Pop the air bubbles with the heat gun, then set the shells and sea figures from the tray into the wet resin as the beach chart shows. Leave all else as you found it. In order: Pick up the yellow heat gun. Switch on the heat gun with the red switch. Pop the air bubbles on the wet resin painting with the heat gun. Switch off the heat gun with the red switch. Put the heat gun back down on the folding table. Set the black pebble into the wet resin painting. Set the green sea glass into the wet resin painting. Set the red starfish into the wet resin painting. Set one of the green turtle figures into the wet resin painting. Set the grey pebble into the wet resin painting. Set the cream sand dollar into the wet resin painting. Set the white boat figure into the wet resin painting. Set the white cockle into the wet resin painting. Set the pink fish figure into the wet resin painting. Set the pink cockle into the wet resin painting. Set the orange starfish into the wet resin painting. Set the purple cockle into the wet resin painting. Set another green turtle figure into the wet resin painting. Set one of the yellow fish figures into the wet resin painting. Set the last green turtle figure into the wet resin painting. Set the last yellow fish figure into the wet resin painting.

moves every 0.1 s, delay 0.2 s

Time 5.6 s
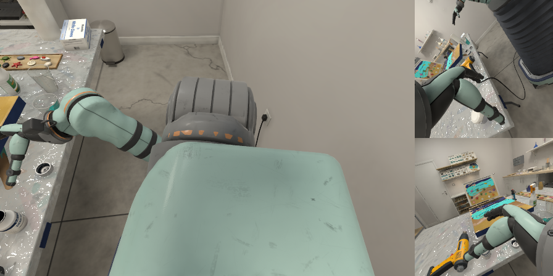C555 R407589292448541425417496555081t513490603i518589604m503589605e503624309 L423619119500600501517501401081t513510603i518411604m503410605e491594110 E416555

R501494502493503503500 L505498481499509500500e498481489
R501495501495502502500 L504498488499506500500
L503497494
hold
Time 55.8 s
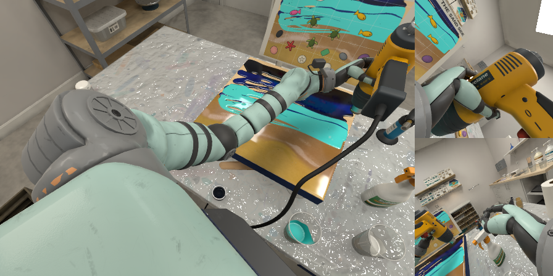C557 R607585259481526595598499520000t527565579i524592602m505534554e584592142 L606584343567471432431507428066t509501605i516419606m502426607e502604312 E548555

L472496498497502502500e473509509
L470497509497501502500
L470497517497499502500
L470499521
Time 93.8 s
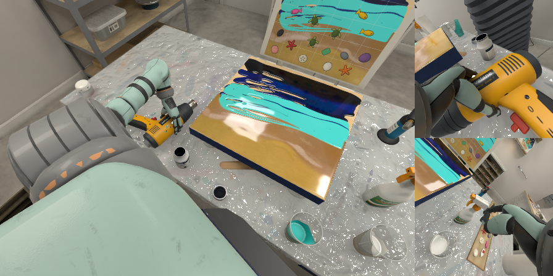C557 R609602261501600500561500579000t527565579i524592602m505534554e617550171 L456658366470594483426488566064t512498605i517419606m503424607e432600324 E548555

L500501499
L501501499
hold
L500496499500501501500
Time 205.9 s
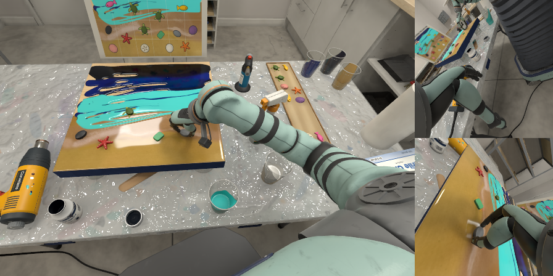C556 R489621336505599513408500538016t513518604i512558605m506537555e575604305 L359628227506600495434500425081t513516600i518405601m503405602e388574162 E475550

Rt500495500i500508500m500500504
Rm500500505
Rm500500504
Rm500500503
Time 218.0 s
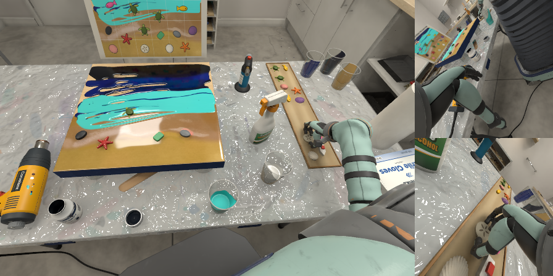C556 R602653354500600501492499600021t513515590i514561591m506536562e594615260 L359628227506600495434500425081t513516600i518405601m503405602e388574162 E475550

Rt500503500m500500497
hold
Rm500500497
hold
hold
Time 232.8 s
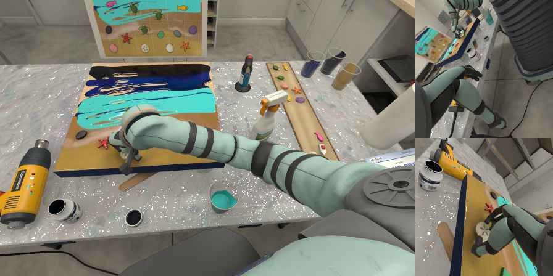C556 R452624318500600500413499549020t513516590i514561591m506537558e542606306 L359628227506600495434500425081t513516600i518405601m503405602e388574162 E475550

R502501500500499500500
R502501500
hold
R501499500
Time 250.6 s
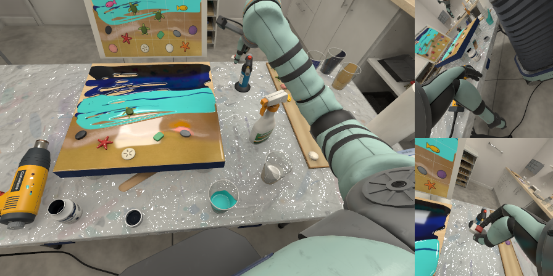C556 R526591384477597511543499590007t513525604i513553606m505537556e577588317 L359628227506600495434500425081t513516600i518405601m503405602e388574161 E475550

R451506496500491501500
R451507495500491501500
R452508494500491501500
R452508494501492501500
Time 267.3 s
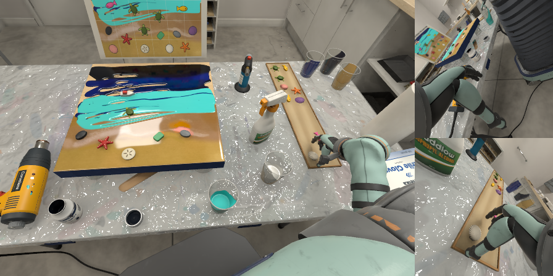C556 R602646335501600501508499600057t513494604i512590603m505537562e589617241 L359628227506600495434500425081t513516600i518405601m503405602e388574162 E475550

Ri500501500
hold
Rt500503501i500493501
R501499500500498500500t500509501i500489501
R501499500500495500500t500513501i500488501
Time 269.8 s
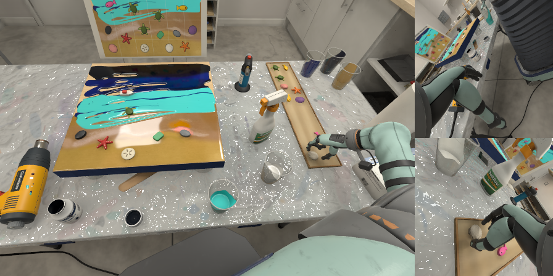C556 R602647335500600501421500561026t513513604i513566605m505537562e609603252 L359628227506600495434500425081t513516600i518405601m503405602e388574162 E475550

hold
hold
R500499500
R499501500
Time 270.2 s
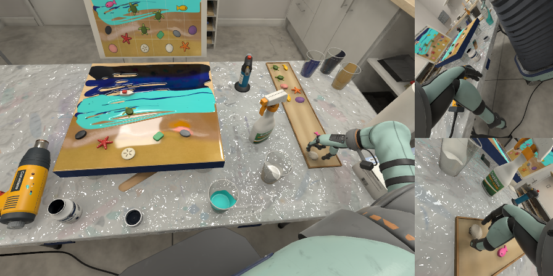C556 R602647335500600501420500560026t513513604i513566605m505537562e609603252 L359628227506600495434500425081t513516600i518405601m503405602e388574162 E475550

R499503499
R500503499
R501503500
R501503500
R500502499
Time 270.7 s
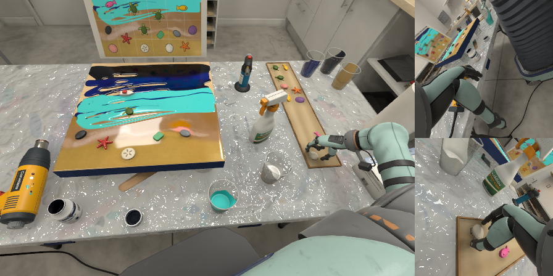C556 R602648335500600501420500560026t513513604i513566605m505537562e609604252 L359628227506600495434500425081t513516600i518405601m503405602e388574162 E475550

R500502499
hold
hold
R501501500t501500500
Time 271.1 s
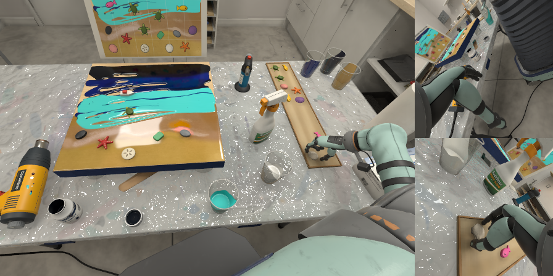C556 R602649335500600501420500560026t512513604i513565605m505537562e608604253 L359628227506600495434500425081t513516600i518405601m503405602e388574162 E475550

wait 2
Rt500504500i500497500
R500500499t500505500i500495500
hold
Rt500505500i500495500
Rt500504500i500495500
Rt500504500i500495500
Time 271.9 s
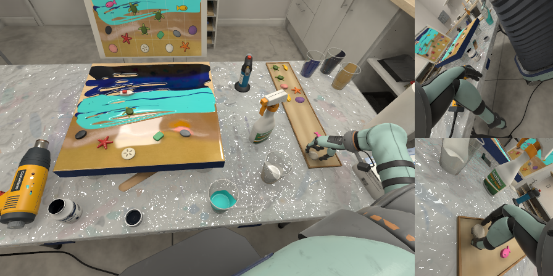C556 R602649335500600501420500560020t513517605i513562605m505537562e608604252 L359628227506600495434500425081t513516600i518405601m503405602e388574162 E475550

Rt500501500i500498500
Rt500503499i501496499m500500499
R502501500m500500498
Rt500504499i500494499m500500497
hold
R501500499m500500498
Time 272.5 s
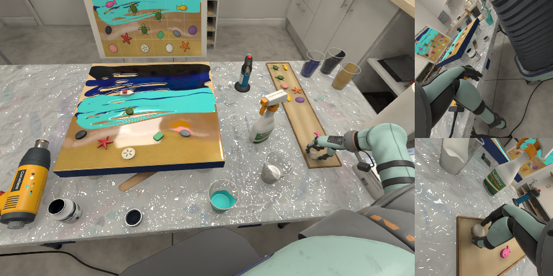C556 R602649335500600501420499560017t513519604i513561605m505537561e608604253 L359628227506600495434500425081t513516600i518405601m503405602e388574162 E475550

R501499500
R501497500i501495500
R500496500
R500495500t500504500i501497500
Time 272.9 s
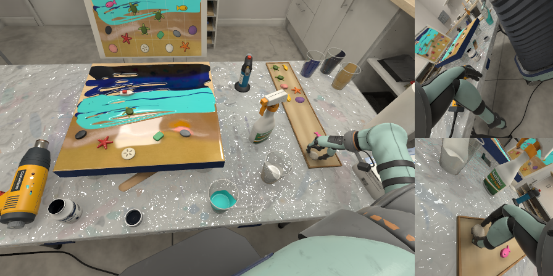C556 R602648335500600501420500560017t513519604i512560605m505537558e608604252 L359628227506600495434500425081t513516600i518405601m503405602e388574162 E475550

R500496500t500504500
R501497500i500498499
Rt500502500i500497499
Ri500498500m500500504
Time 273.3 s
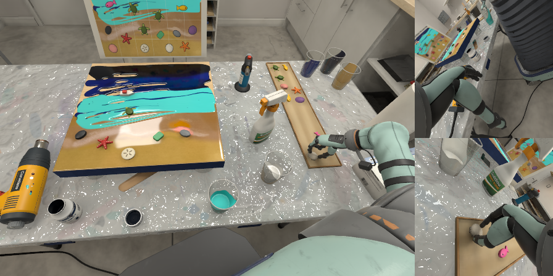C556 R602647335500600501420500560010t513524604i513556605m505537558e609603252 L359628227506600495434500425081t513516600i518405601m503405602e388574162 E475550

Rt500503501i500498501
Ri500498501
Rt500504500
Rt500503499i500498499
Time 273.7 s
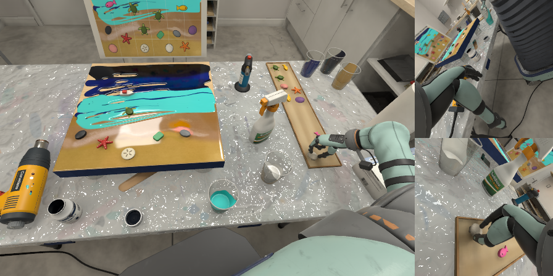C556 R602647335500600501420500560007t513525605i513554606m505536562e609603252 L359628227506600495434500425081t513516600i518405601m503405602e388574162 E475550

Rt500503499i500497499m500500498
Rt500504499i500495499
R500501500m500500497
R501501500
R502500501
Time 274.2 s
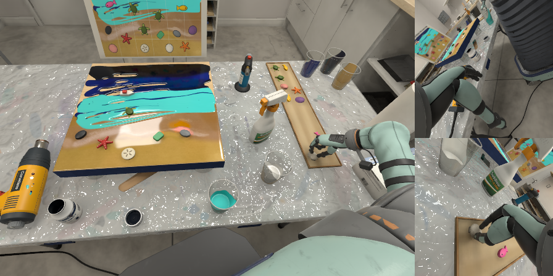C556 R602647335500600501420500560003t512528604i513551605m505537560e609603253 L359628227506600495434500425081t513516600i518405601m503405602e388574162 E475550

R503500502m500500499
R504501503
R505501504
R506500505
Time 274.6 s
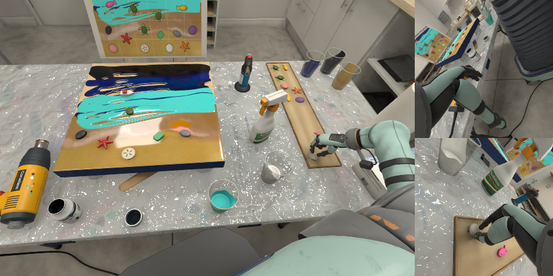C556 R603647336500600501420500560002t513529604i513550605m505537559e610603253 L359628227506600495434500425081t513516600i518405601m503405602e388574162 E475550

R506499505t500502500
R504499504i500499500
R503499502t500499501i500501501m500500504
R499498498t500503501i500497501
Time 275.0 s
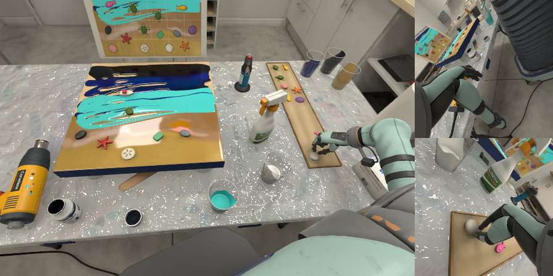C556 R605647338500600501420500560000t513531604i513548605m505537558e610602256 L359628227505600495434500425081t513516600i518405601m503405602e388574162 E475550

Ri500496500
R500499499t500505500i501494500
Rt500504499i501495499
Rt500505499i501495499m500500498
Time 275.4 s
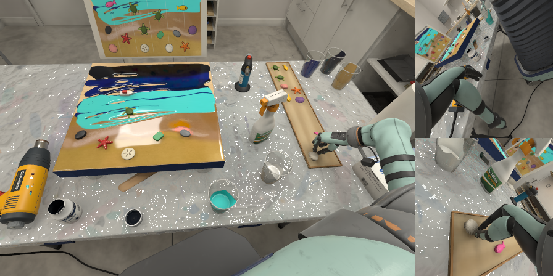C556 R605647337500600501420500560000t513534605i514545606m505537562e610602256 L359628227506600495434500425081t513516600i518405601m503405602e388574162 E475550

Rt500502499i500498499
R500498500t500493500i499506500m500500499
R500496499t500483500i499517500m500500501
R500495498t500480500i499520500m500500502
R499496497500501501500t500484500
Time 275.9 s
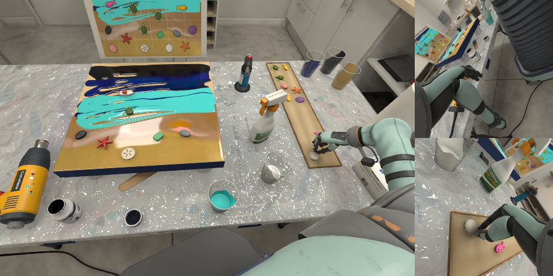C556 R605647338500600501420500560000t513532605i514547605m505537561e610602256 L359628227505600495434500425081t513516600i518405601m503405602e388574162 E475550

R498497496501501502500
R497498495501501502500i500503500
R496498495501501501500
R496499495501502501500
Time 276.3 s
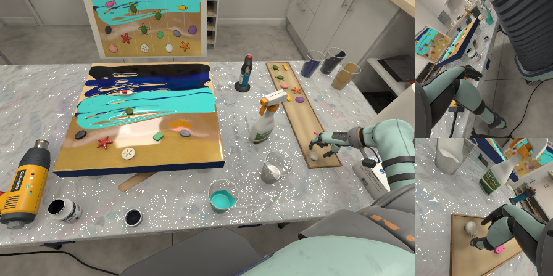C556 R604646336499600501420498561024t513514605i513565606m505537562e610602254 L359628227506600495434500425081t513516600i518405601m503405602e388574162 E475550

R497502496
R498504497
R499504498500500501500
R500503499
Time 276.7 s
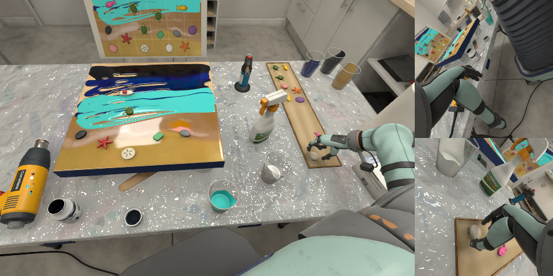C556 R602647334498600502422497562026t513513605i513565606m505537562e609603251 L359628227506600495434500425081t513516600i518405601m503405602e388574162 E475550

R501502499
hold
R500500500
hold
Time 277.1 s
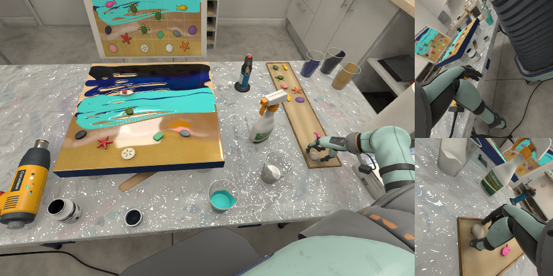C556 R602648334497600502422496562026t513513605i513565606m505537562e608604250 L359628227506600495434500425081t513516600i518405601m503405602e388574162 E475550

hold
R500499499t500504500i500497500
Rt500507500i500494500
R500499499
Rt500506500i500494500
Rt500506500i500494500
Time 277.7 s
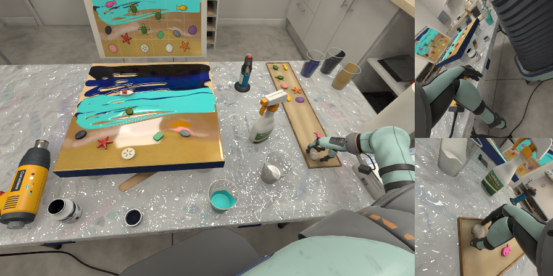C556 R602648334497600502422496562020t513517605i513561606m505537562e608604250 L359628227506600495434500425081t513516600i518405601m503405602e388574162 E475550

Rt500502499i500497499
Rt500503499i500497499m500500498
hold
Rm500500498
R501499501m500500498
R503499502
R504499503
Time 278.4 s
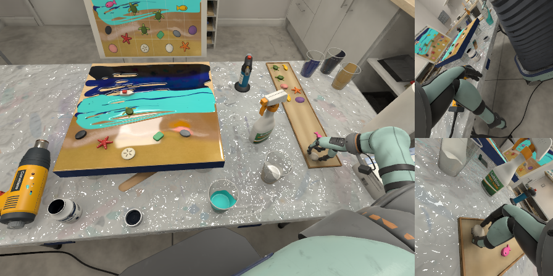C556 R602648334497600502422496562016t512519605i513559605m506537560e608604250 L359628227506600495434500425081t513516600i518405601m503405602e388574162 E475550

R506499504
R507499505
R507499505
R506499505
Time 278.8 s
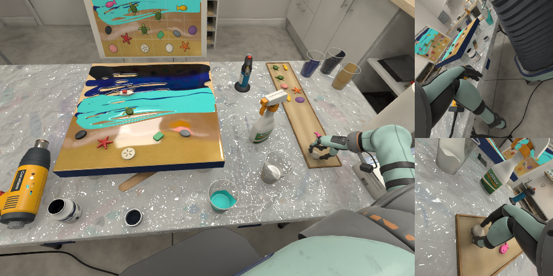C556 R604648336497600502422496562015t512520605i513558605m506537559e609603253 L359628227506600495434500425081t513516600i518405601m503405602e388574162 E475550

R506499504
hold
hold
Rt500503500i500497500
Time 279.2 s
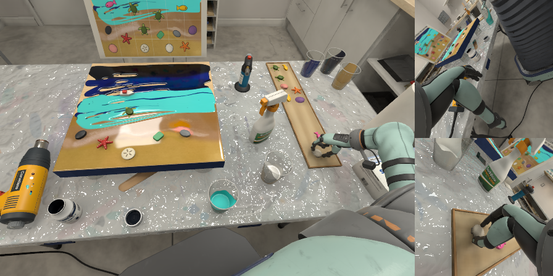C556 R606648337497600502422496562015t512520605i513558605m506537559e610603255 L359628227506600495434500425081t513516600i518405601m503405602e388574162 E475550

hold
Rt500502500
Rt500501500i500499500
Rt500499500i500501500
Rt500498500i500502500
Rt500497500i500503500
Rt500497500i500503500
Rt500494500i500506500m500500501
Ri500506500m500500502
Ri500504500m500500502
Rm500500502
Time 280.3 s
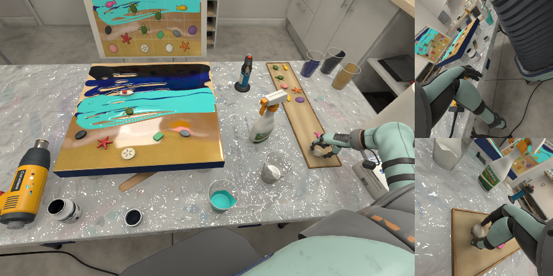C556 R606648337497600502422496562023t512515605i512564606m506537560e609603255 L359628227506600495434500425081t513516600i518405601m503405602e388574162 E475550

hold
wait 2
R500499500500497500500
R500499500500494500500
R500499500500491499500
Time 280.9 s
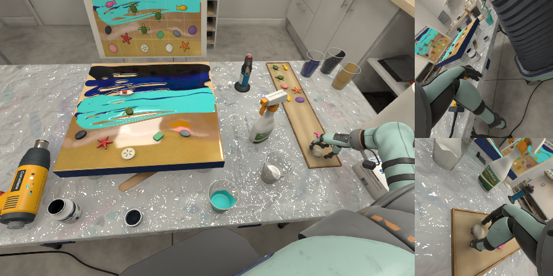C556 R606648337497600502421496562026t512512605i512566606m506537562e609603255 L359628227506600495434500425081t513516600i518405601m503405602e388574162 E475550

R500499500500488499500
R500499500500486500500
R500499500500485500500
R500499500500484499500
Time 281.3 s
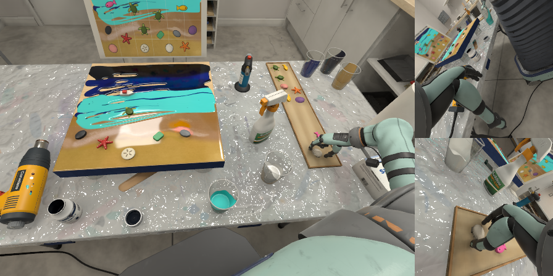C556 R606648337497600502413497549026t512512605i512566606m506537562e611601258 L359628227506600495434500425081t513516600i518405601m503405602e388574162 E475550

R500498499500484499500e501497514
R500498499500485499500
R500499499500486499500
R500500500499488500500
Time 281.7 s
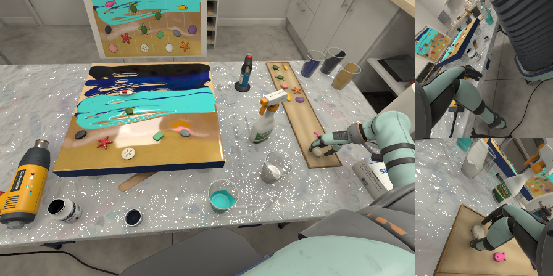C556 R606648337498600502404497526026t512512605i512566606m506537562e612599264 L359628227506600495434500425081t513516600i518405601m503405602e388574162 E475550

R500500500499491500500
hold
R501500500
R501500500
